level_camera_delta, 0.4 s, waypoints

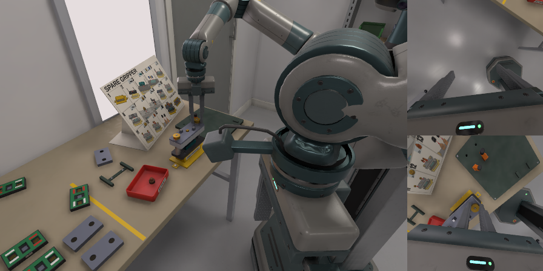R -29 467 756, 0 100 0, 100 0 7, 23. L 97 329 161, 0 100 0, -3 0 100, 128. Base. Camera 604, 0 59 81, 100 1 0

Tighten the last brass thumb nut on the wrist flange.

R500500500500525500510 L500500500 B500500500
